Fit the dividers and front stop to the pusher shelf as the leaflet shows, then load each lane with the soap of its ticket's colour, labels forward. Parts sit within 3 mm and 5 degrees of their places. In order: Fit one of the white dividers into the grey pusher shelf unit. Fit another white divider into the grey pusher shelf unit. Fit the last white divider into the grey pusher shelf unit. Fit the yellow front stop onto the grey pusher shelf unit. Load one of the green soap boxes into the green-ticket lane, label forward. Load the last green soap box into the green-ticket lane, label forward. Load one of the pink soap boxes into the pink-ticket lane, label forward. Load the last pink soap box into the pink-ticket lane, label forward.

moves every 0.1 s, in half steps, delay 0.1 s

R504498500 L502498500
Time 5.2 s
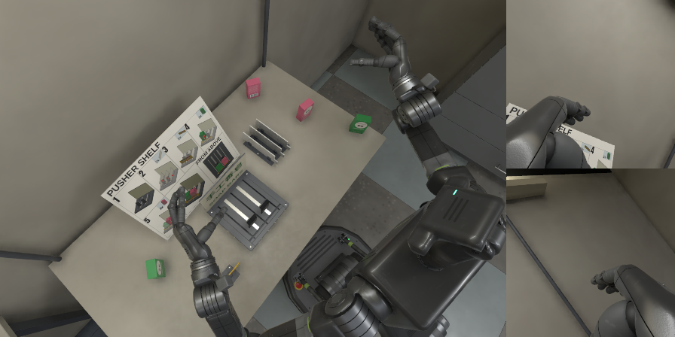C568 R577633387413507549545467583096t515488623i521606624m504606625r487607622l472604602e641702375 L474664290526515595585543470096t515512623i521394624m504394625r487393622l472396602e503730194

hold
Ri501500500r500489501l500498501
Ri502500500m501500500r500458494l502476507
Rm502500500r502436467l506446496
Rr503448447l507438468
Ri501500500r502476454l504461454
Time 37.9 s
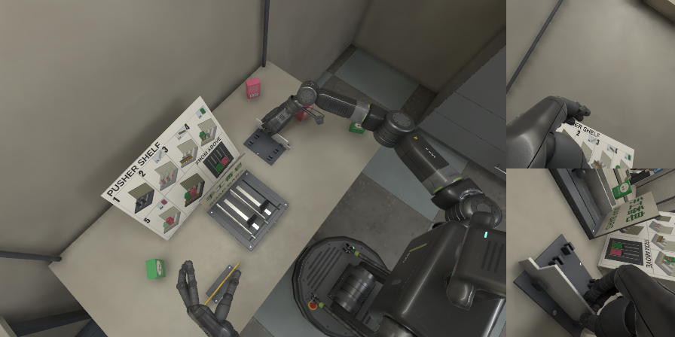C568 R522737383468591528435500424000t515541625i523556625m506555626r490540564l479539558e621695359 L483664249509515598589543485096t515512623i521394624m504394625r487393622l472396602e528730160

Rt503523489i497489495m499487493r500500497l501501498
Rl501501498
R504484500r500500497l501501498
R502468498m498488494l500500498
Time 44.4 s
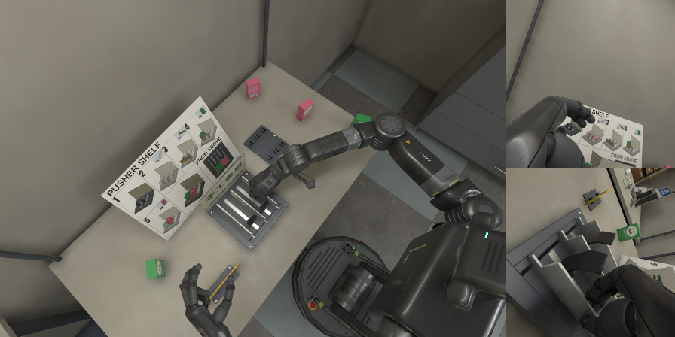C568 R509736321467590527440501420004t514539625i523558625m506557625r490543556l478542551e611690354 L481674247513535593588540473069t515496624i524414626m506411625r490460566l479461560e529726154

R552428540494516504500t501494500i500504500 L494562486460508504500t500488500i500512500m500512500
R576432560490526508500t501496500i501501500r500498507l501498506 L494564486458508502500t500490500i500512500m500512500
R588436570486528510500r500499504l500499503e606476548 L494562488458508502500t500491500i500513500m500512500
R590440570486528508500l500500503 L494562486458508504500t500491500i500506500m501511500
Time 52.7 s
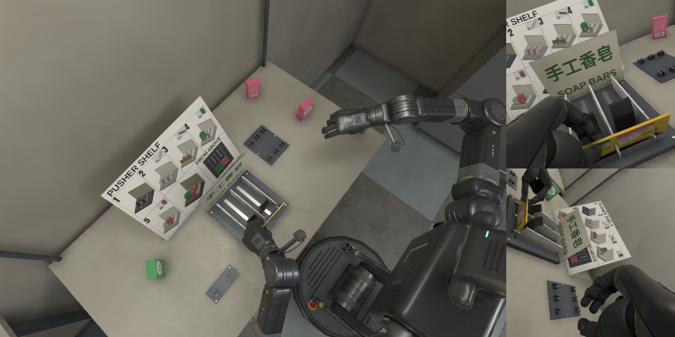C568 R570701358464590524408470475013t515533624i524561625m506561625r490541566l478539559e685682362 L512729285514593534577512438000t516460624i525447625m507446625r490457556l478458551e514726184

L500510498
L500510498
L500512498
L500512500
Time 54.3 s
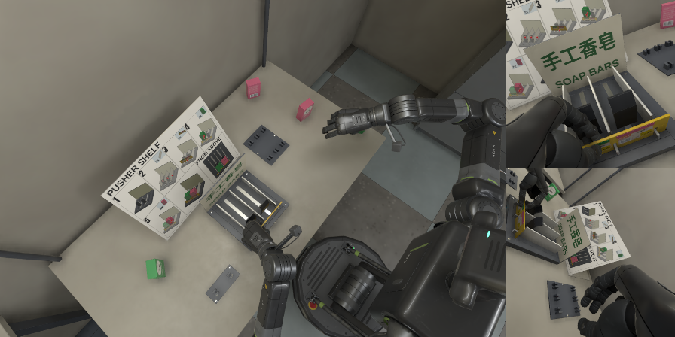C568 R571701358464590524408470475013t515533624i524561625m506561625r490541566l478539559e685682362 L512734286516594530580505440000t516460624i523447626m507446625r490457556l478458551e515728186

L496512498
hold
hold
hold
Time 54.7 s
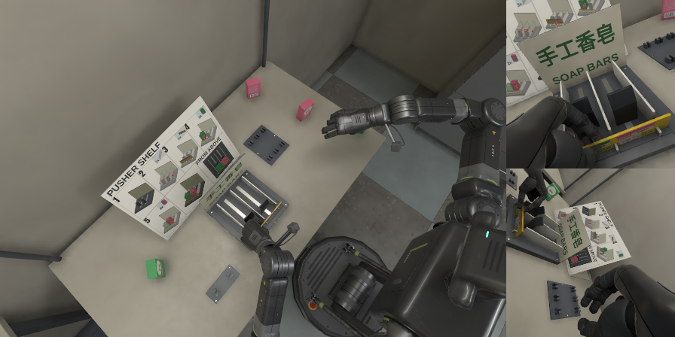C568 R570701358464590524408470475013t515533624i524561625m506561625r490541566l478539559e685682362 L511736286518595527580502440000t516461624i525448626m507446625r490457556l478458551e514728188

L500502498t502481493i497510496m499509496
Lt501493498i499504499m499503499
Lt500501500i500499500m500499500
L498496500498500498500t500501500i500499500
L494474498498498498500t500502499i500498499m500498499
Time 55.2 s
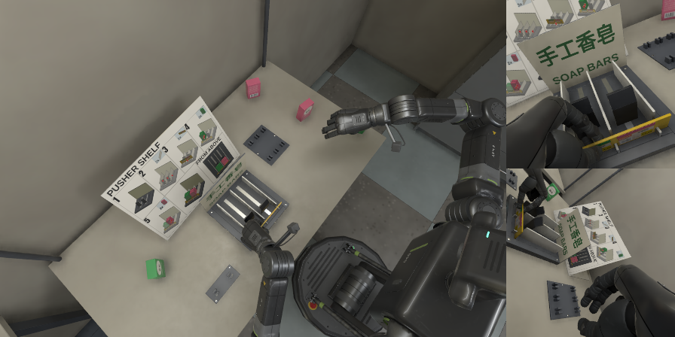C568 R571701358464590524408470475013t515533624i524561625m506561625r490541566l478539559e685682362 L511736286518595527580502440001t516462624i525447626m507446626r490457556l478458551e514728188

L484450498500496500500t500502500i500498500m500497500
L450444492500486500500t500504500i500494500m500494500r500501501l500500501
L414458488500476500500t500510500i500488500m500487500r500503503l500500503
L386474485500470498500t500515500i500484500m500479500r500503504l500501503
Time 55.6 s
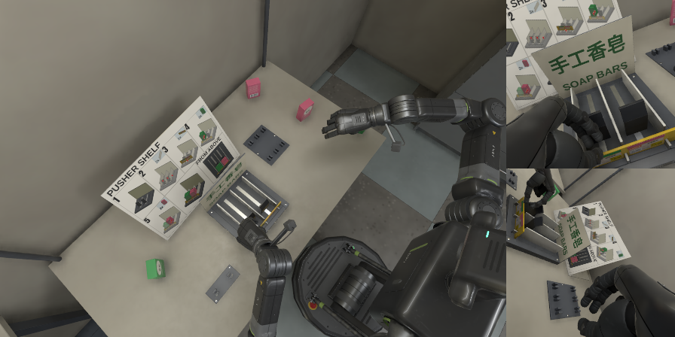C568 R571701358464590524408470475013t515533624i524561625m506561625r490541566l478539559e685682362 L506729285516595527583501445007t515466624i525443626m507444624r490457556l478458551e512725190

L380480485502468500500t500518500i501483500m499478500r500501506l501502505
L380482485502468500500t500514500i499480500m499486500r500500504l500501503
L382480485502466500500i499489499m500495500r500500503l500500503
L382480481502466500500i499495500r500500502l500500502
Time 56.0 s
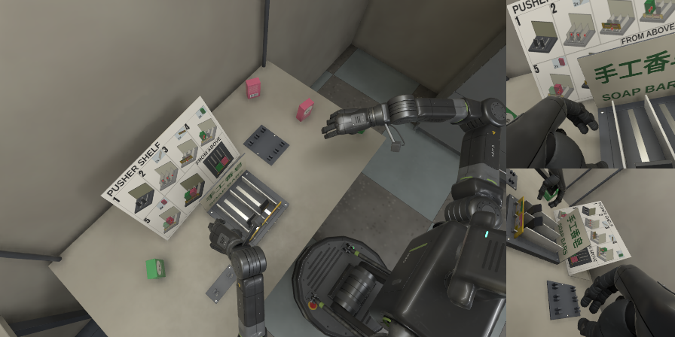C568 R570701358464590524408470475013t515533624i524561625m506561625r490541566l478539559e685682362 L483726283511595530593501463048t515484624i525423625m506420625r490459562l478460556e510721191

L384480475502466500500r500500502
L388480467500466502500r500500502e486472508
L392478456500466502500r500500502l500500501
L396476446500466502500
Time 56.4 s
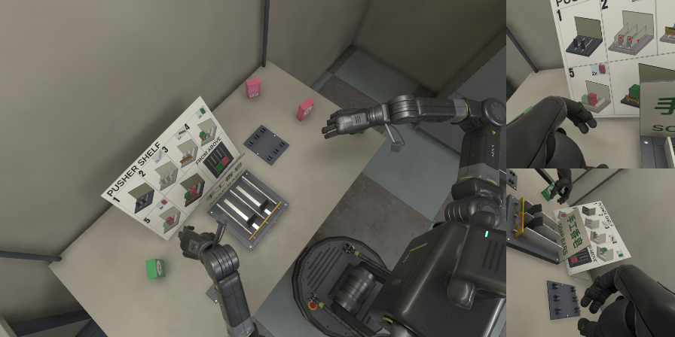C568 R570701358464590524408470475013t515533624i524561625m506561625r490541566l478539559e685682362 L461722278505594533599500484051t515486624i524420625m507421625r490460565l478460558e508717193

L400476436502466500500
L406476426502466500500l501501501
L412476420502466500500
L416474416500466502500
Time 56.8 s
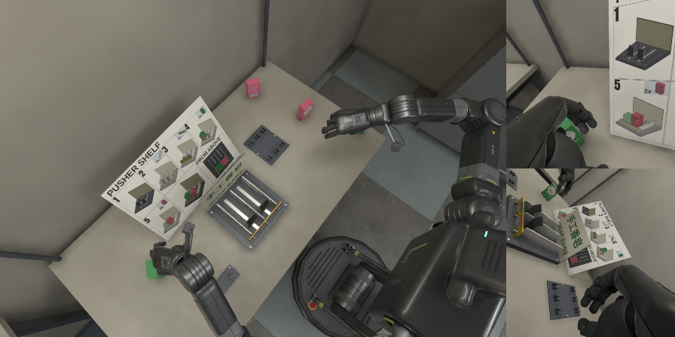C568 R570701358464590524408470475013t515533624i524561625m506561625r490541566l478539559e685682362 L441718266498594534600500506051t515486624i524421626m507421625r490460566l478461559e506712193

L422478420500468502500
L438492434500476502500
L460508456500484500500
L482512478500492500500
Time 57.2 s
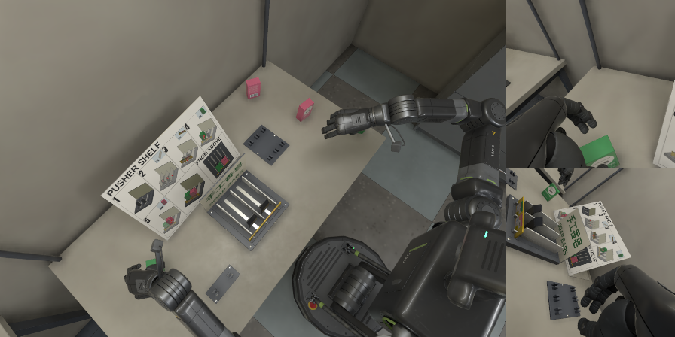C568 R570701358464590524408470475013t515533624i524561625m506561625r490541566l478539559e685682362 L427716252492594533597500524051t515486624i524421626m507421625r490460566l479461560e504707192

hold
hold
hold
hold
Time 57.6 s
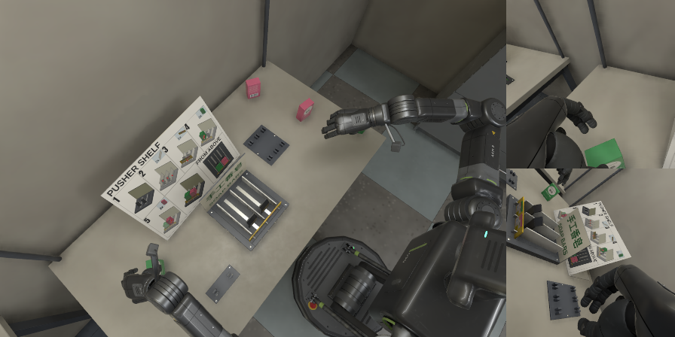C568 R570701358464590524408470475013t515533624i524561625m506561625r490541566l478539559e685682362 L425717250491594533596500527051t515486624i524421626m507421625r490460566l479461560e505708191

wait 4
L504520504500502500500e504506492
L504544508500504500500
L504562506
L502556502500502500500
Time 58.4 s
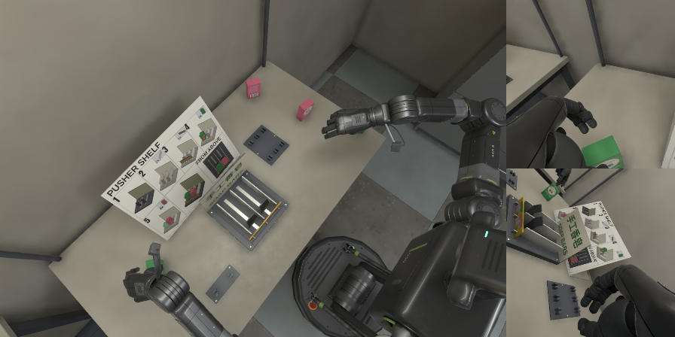C568 R570701358464590524408470475013t515533624i524561625m506561625r490541566l478539559e685682362 L426721251491594533597500526051t515486624i524421626m507421625r490460566l479461560e505709190

L502536500
L502512498
hold
hold
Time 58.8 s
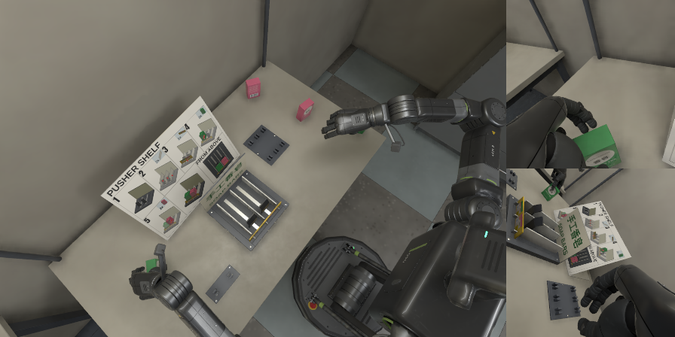C568 R570701358464590524408470475013t515533624i524561625m506561625r490541566l478539559e685682362 L426729252492594533597500525051t515486624i524421626m507421625r490460566l479461560e506712189

hold
Lt500495500i500505500m500504501
hold
Li500505500m500505500
Lt499496500i500506500m500506500
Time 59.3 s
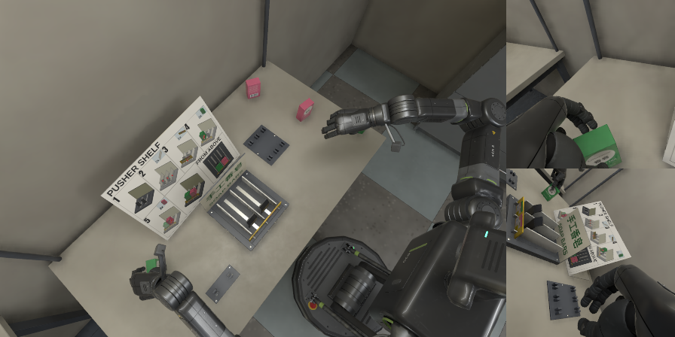C568 R570701358464590524408470475013t515533624i524561625m506561625r490541566l478539559e685682362 L426729251492594533597500525044t515483624i524424626m507423626r490460566l479461560e507712189

Lt499496500i500506500m500506500
Li500506500m500505500
Lt500496500i500506500m500506500
Lt500496500i500506500m500506500
